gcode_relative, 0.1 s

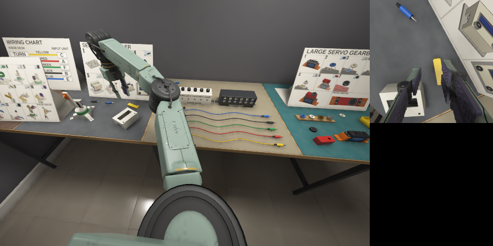R 761 401 87, 0 2 -100, 84 -54 -1, 34. Base. Camera 234 8 480, 66 7 -75, 10 -99 0

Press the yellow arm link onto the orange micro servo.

G91 G1 X1.7 Y-2.7 Z-7.4 A-0.1 B-0.2 C2.4 S33.6
